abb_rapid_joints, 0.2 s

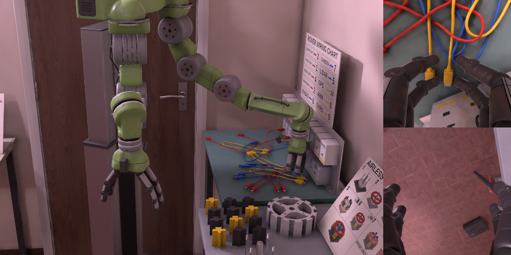R joints 63 4 74 40 105 165 38, 296 -618 265, 0 0 -100, 100 7 0, 126, tips 18 -74 147, 18 74 147, -18 74 147, -18 -74 147. L joints -2 26 27 32 32 -102 -62, 616 180 37, 1 0 -100, 9 100 0, 22, tips 19 19 147, 18 -19 147, -18 -18 146, -18 19 146. Torso joints 826. Base. Camera 847 -1629 918, -33 87 -37, 93 36 1
T_ROB_R: MoveAbsJ [63.0,4.4,73.5,40.3,105.0,164.8,38.0], vmax, fine, tool0;
T_ROB_R: g_MoveTo 126.1;
T_ROB_R: Set_thumb [18.4,-73.8,146.7];
T_ROB_R: Set_index [18.4,73.7,146.7];
T_ROB_R: Set_middle [-18.4,73.7,146.7];
T_ROB_R: Set_ring [-18.4,-73.7,146.7];
T_ROB_L: MoveAbsJ [-1.7,26.4,27.3,31.6,31.8,-102.1,-61.9], vmax, fine, tool0;
T_ROB_L: g_MoveTo 21.9;
T_ROB_L: Set_thumb [18.5,19.1,146.5];
T_ROB_L: Set_index [18.4,-18.7,146.8];
T_ROB_L: Set_middle [-18.4,-18.2,146.1];
T_ROB_L: Set_ring [-18.4,18.9,146.3];
Set_torso [826.5];
Set_base [0.0,0.0,0.0];

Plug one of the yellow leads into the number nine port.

T_ROB_L: MoveAbsJ [-1.6,27.0,26.5,31.2,31.5,-101.6,-63.0], vmax, fine, tool0;
T_ROB_L: Set_thumb [18.5,19.2,146.5];
T_ROB_L: Set_index [18.4,-18.8,146.8];
T_ROB_L: Set_middle [-18.4,-18.6,146.0];
T_ROB_L: Set_ring [-18.4,18.8,146.0];
Set_base [0.1,0.1,0.0];
